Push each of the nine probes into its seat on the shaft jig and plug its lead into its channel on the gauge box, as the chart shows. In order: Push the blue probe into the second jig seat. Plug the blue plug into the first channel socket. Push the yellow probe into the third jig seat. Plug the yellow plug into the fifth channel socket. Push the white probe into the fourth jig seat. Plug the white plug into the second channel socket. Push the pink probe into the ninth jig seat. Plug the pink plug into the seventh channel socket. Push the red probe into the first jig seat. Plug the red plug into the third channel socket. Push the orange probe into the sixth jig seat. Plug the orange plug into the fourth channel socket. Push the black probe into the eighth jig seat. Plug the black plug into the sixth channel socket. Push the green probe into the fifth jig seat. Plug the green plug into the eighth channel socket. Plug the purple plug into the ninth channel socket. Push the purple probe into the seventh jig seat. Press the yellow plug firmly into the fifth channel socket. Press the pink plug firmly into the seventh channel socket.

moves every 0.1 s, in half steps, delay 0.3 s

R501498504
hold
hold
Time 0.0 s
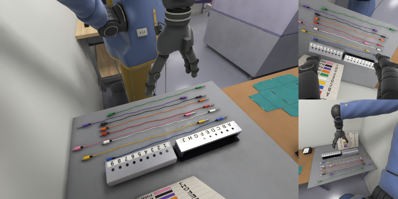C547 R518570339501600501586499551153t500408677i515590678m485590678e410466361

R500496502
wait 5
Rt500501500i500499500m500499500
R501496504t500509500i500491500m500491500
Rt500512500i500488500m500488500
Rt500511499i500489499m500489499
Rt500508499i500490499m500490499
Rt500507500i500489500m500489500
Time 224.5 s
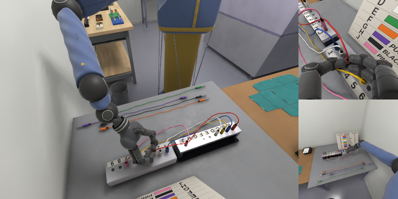C547 R497640303558577473458500409007t500482659i515511657m485512658e410535424

R505450503i500501500m500501500e496476499
R504438501i500499500m500498500e495468497
R502434500e494468501
R496440503e493474505
R493448505e493478505
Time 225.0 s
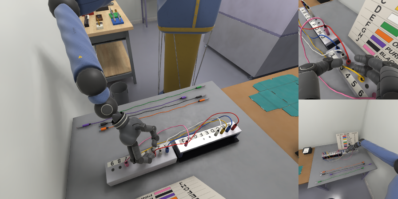C547 R498633304558577472457500410028t500475658i515524660m485525660e409532425

R495468505
hold
hold
hold
R515480516498496502500t500503500i500497500m500497500
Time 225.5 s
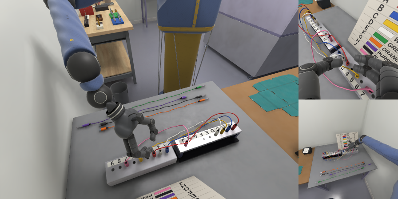C547 R496621305558577472457500410027t500475659i515523660m485524660e406524427

R525464531495490505500t500502499i500498499m500498499
R537466541487474510500t500502500i500498500m500498500
R541482546482458515500t500502499i500498499m500498499e508464489
R545494546480448517500t500501500i500499500m500499500
R541500544478448517500t500502499i500498499m500498499
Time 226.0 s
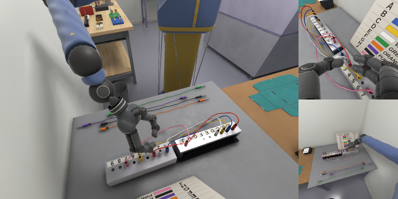C547 R499617308558577473462496408023t500477658i515522660m485522660e405522428

R541506546478446515500t500500501i500500501m500500501
R541506546478446515500e521474479
R541506546480446513500e522468474
R541508546480446513500e529468475
R541510546480446513500e529474475
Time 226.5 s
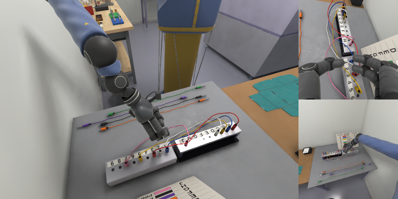C547 R510617320556581484509475404020t500478658i515520660m485520660e407514425

R541510546480444513500e532474473
R539512545479444511500e529476475
R541508542479446509500e531470475
R542514548481446509500
R541508544481444509500
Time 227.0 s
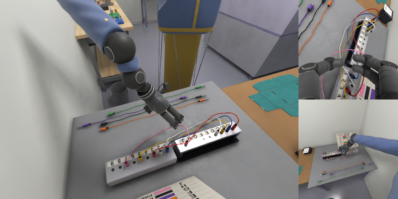C547 R520620332551586494556461426021t500478659i515521660m485521660e413506419

R541512544481444509500
R541512544481444507500e544472471
R541512546483444507500
R541512544483444507500
R539514547485442506500
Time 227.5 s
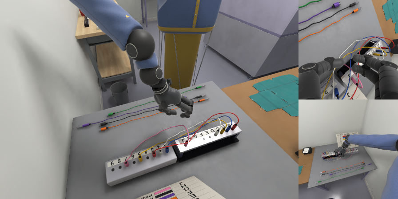C547 R531624343546589502585457471021t500478659i515521660m485521660e421498413

R541512544484442504500e550474472
R541512544484442504500e554472472
R541512544484444504500e558478471
R541512544486444504500e553482474
R539514545486442502500e541508478
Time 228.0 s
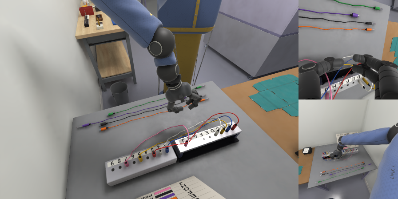C547 R541628355538592510589461524021t500478659i515521660m485521660e434491406

R541516544486442502500e541510478
R539516545488442502500
R541514544488442502500
R541514544490442501500e559504475
R541514544490442501500e549514478
